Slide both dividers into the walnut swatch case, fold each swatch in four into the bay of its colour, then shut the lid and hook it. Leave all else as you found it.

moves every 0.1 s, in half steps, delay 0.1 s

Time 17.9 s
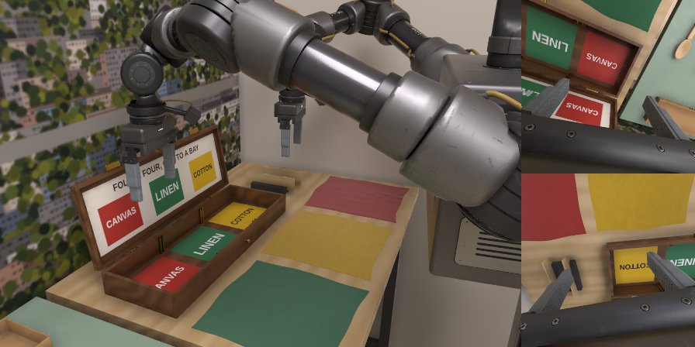C520 R521590536500600500468500405110e573503562 L449581448500600500468500405110e490504400

hold
R500496500 L500496500
R500490500e500490500 L500490500e500490500
R500480500e500478500 L500480500e500478500
R502468499e500468500 L502468499e499468498
R501458498e500462500 L501458498e500460500
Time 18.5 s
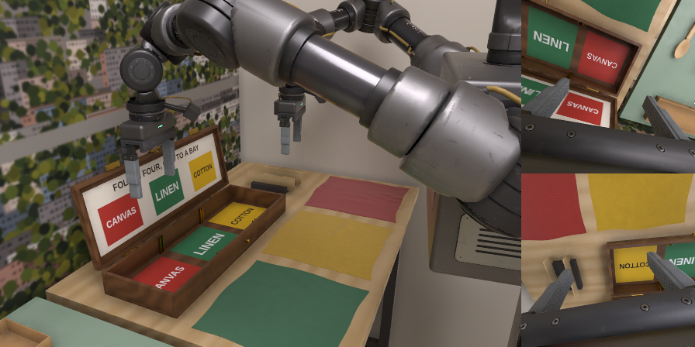C520 R520587536500600500468500405110e573499562 L449578448500600500468500405110e490500400

R501450498e502454499 L499450498e502454499
R500446500e502450499 L500446500e503452503
R500448500e502450499 L500448500e502452501
R500452500e500454500 L500452500e500454500
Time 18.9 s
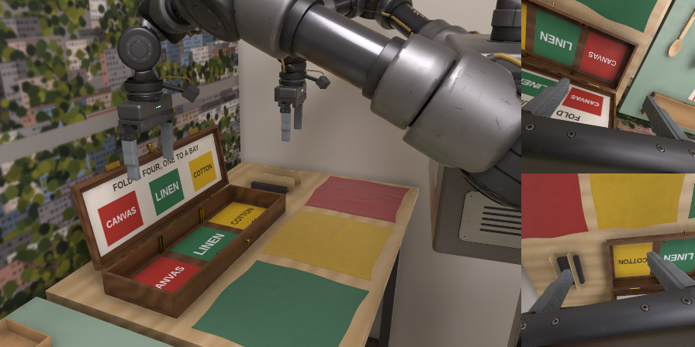C520 R521577536500600500468500405110e574490562 L449568448500600500468500405110e491490400

R500456500e500456500 L500456500e500456500
R500454500e500456500 L500456500e500456500
R500454500e500454500 L500454500e500454500
R499452498e500452500 L500452500e500452500
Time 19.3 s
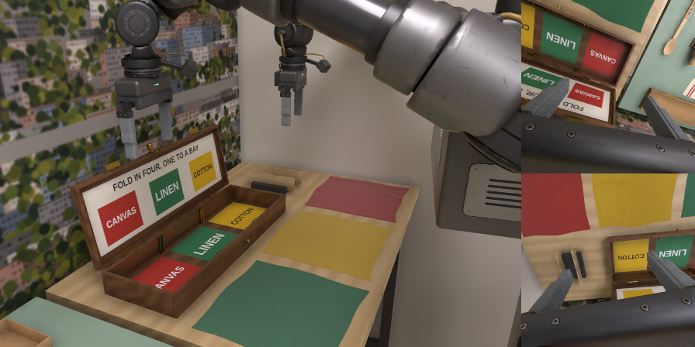C520 R521567536500600500468500405110e574481562 L449558448500600500468500405110e491481400

R499452498e500452500 L502452499e500452500
R500456500e500456500 L501456498e499456498
R500458500e500458500 L499458498e499458498
R500458500e500458500 L500458500e500458500
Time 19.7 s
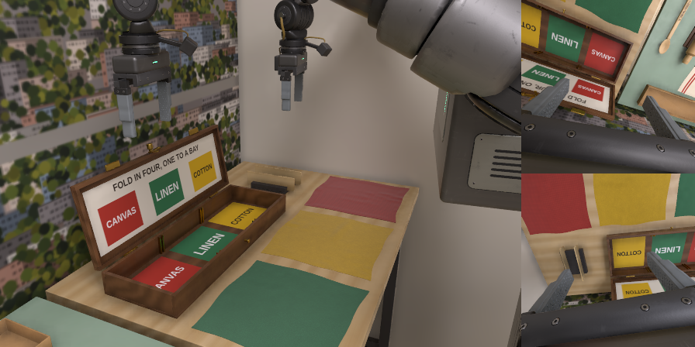C520 R521558536500600500468500405110e574471562 L449549448500600500468500405110e491472400

R500458500e500458500 L500458500e500458500
R502458499e500458500 L500456500e500458500
R502456499e500458500 L500456500e500458500
R499458498e500458500 L500458500e500458500
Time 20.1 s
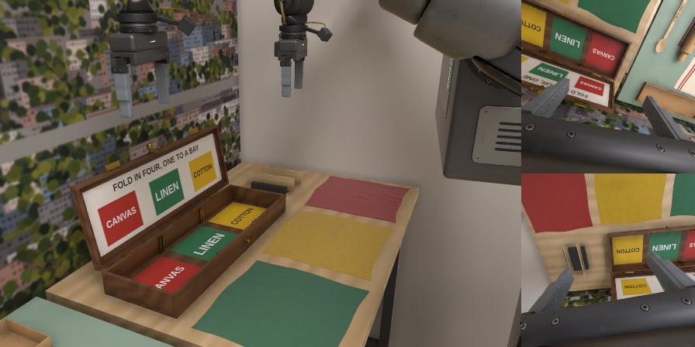C520 R521549536500600500468500405110e574463562 L449540448500600500468500405110e491463400

R499456498e500456500 L500458500e500456500
R500454500e500454500 L500456500e500454500
R500454500e500454500 L500454500e499454498
R500456500e500456500 L502456499e499456498
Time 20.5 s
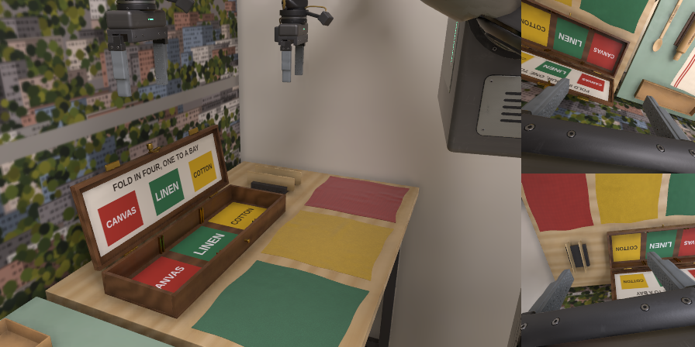C520 R521540536500600500468500405110e574454562 L449531448500600500468500405110e491454400

R500460500e498458501 L501460498e498458499
R500468500e496462501 L499468498e495462497
R500478500e496472501 L500478500e496472499
L500490500
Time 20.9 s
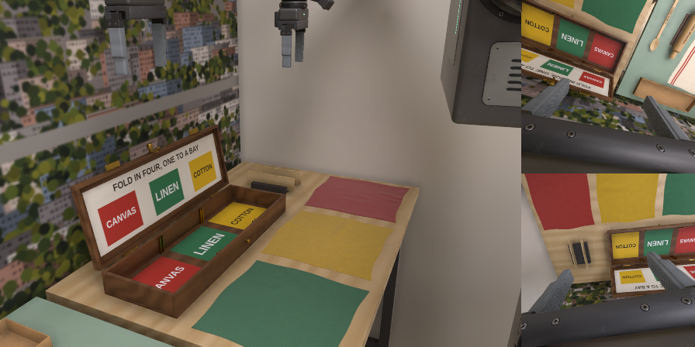C520 R520533536500600500468500405110e573446562 L449524448500600500468500405110e490447400

hold
hold
hold
hold
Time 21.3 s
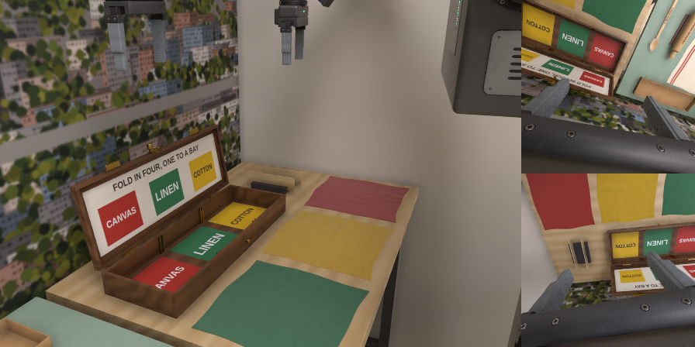C520 R521532536500600500468500405110e573446562 L449523448500600500468500405110e490446400

hold
B502500500
B504500500
B506500500
B507500500
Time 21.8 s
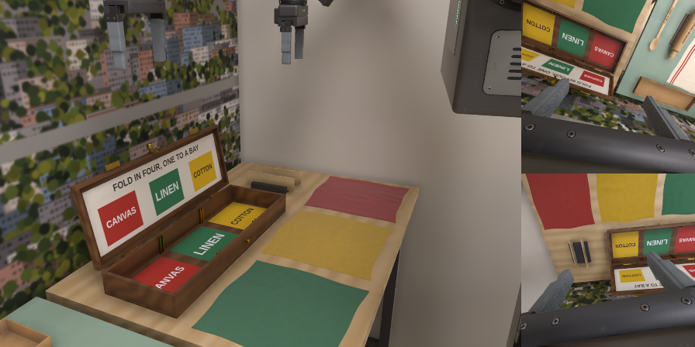C520 R520532536500600500468500405110e572446562 L448523448500600500468500405110e489446400

B509500500
B510500500
B510500500
B508500500
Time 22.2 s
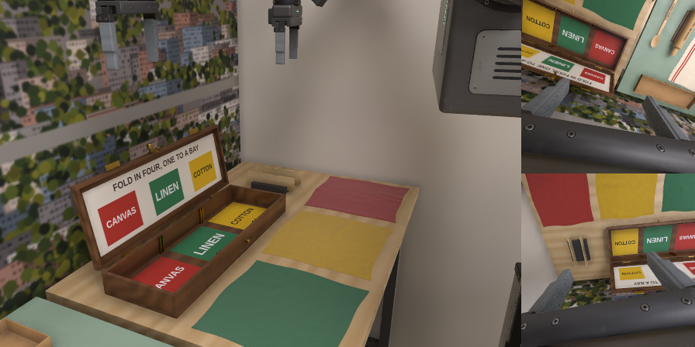C520 R516532537500600500468500405110e568446564 L444523450500600500468500405110e485446402

B507500500
B506500500
B504500500
hold
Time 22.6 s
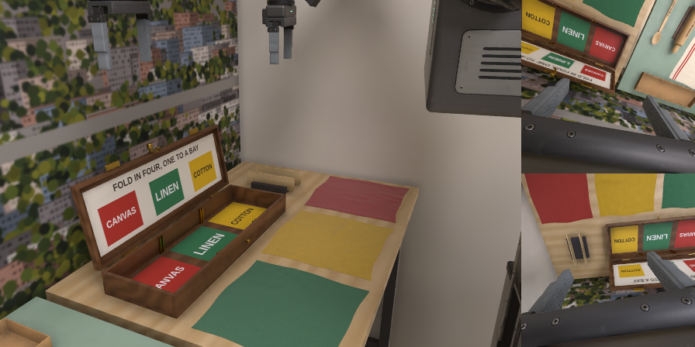C520 R513532538500600500468500405110e565446564 L441523451500600500468500405110e482446403

hold
hold
hold
hold
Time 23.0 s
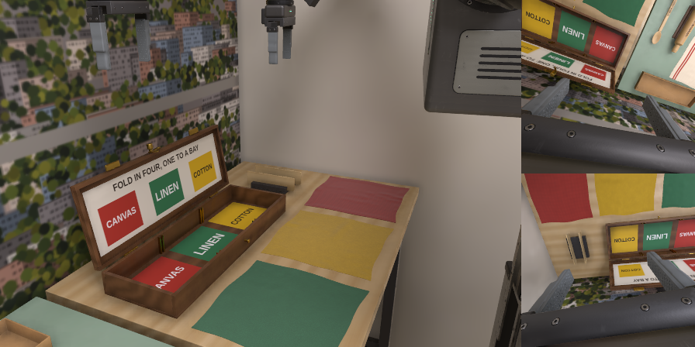C520 R513532538500600500468500405110e565446564 L441523451500600500468500405110e482446403

hold
hold
hold
hold
hold
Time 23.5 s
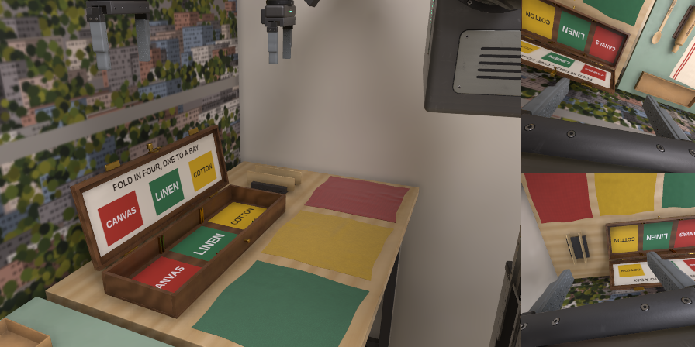C520 R513532538500600500468500405110e565446564 L441523451500600500468500405110e482446403

hold
hold
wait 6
R500528513501502502460 L511522482504512501460
R500556527501502504460 L524546462509524504460
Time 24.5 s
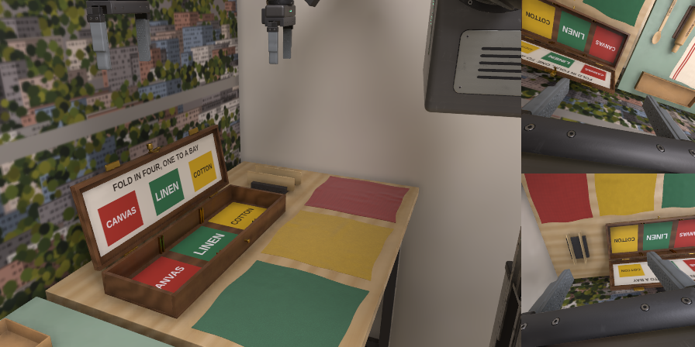C520 R513534539500600500468500405108e565447565 L442525450500600501466501406110e481446400

R499580538503502503460 L534564446514534506460
R496590543504504505460 L540568438517538508500
R497598547504504505460e506574527 L545574435517540508460e463528380
R498598549502504508462e510578526 L546574437515540510460e474530391
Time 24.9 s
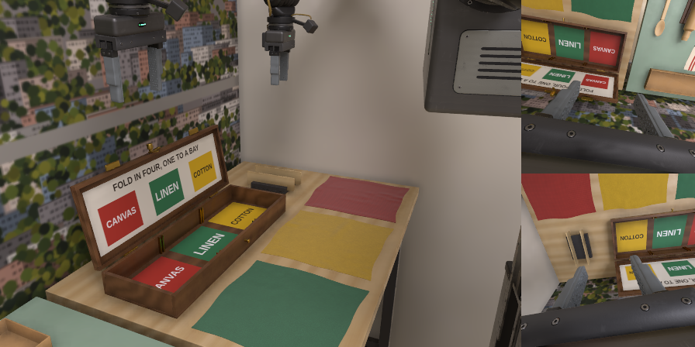C520 R512552548497600502466501406050e566459570 L450539438496599511443507418066e471450374

R499598552502504508500e511582524 L549576440514542511464e479536400
R499600554502504508500e515588523 L549578438514542511500e482546403
R498600551502504508500e515584516 L546576437515542510500e488552410
R498598549504504505500 L545578433513540509500
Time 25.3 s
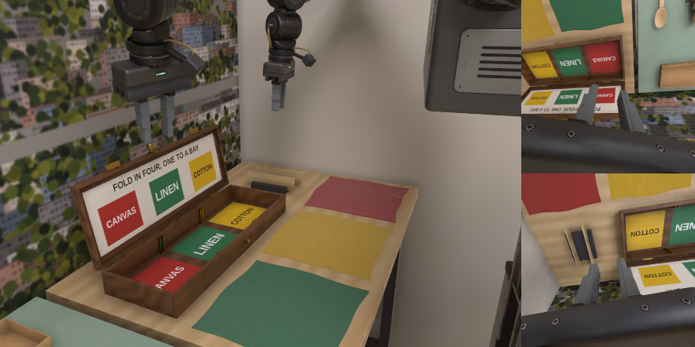C520 R512572558493600503463500407027e568476574 L459554426493597523421508439030e468459355

R498598549504504507500 L545578433513540509500
R497596547504504507500 L545576435512542507500
R498598549502504508500 L545576435514542506500
R496598551502504508500 L546576437514542506500e520588398
